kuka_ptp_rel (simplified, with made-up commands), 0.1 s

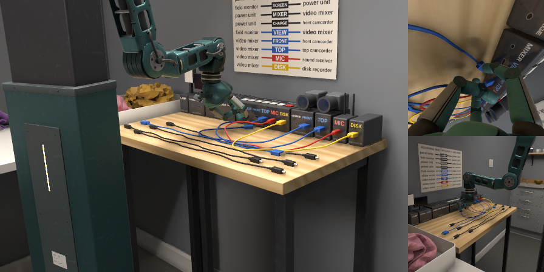R joints 6 5 94 3 -102 33, 470 -83 28, 46 -36 -81, 63 -51 58, 34, tips 0 29 107, 20 11 152, -20 11 153. Torso joints 772. Base. Camera -724 -786 355, 79 55 -26, 56 -83 -5

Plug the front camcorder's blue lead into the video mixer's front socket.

PTP_REL {A1 -0.77, A2 1.47, A3 -1.70, A4 0.32, A5 0.43, A6 5.00}
GRIP(33.5)
SET_middle({middle_x -1.3, middle_y -0.4, middle_z -1.1})
